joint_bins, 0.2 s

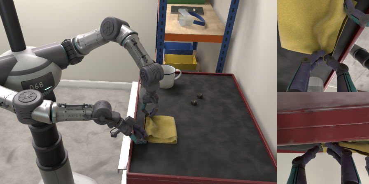R joints 83 -21 88 35 -106 -36 -74, 467 189 975, 53 56 -64, -73 69 0, 12, tips 0 -12 96, 8 10 97, -8 12 97. L joints 131 26 14 74 -32 -62 66, 405 273 997, -1 0 -100, -51 -86 0, 0, tips 0 6 97, 8 -1 97, -8 -2 97. Torso joints 350. Camera 891 -208 1573, -62 54 -57, 65 76 1

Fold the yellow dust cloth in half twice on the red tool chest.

127 129 125 130 122 136 136 36 128 128 128 128 129 129 128 128 128 126 127 129 124 129 126 127 0 128 128 128 128 128 128 128 128 128 128
